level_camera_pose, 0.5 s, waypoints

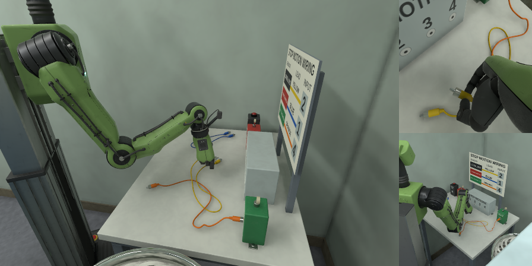R 34 495 735, 13 83 54, 11 53 -84, 3, tips 18 34 106, 18 57 108, 6 45 63, -10 43 56. Base. Camera 1406, -1 45 89, 100 2 0
R508624434513583554511553416003t500500500i500500500m500500500r500500500 B500500500

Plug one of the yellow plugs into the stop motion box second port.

R518626437519584550481553417000t500507496i501492496m500499501
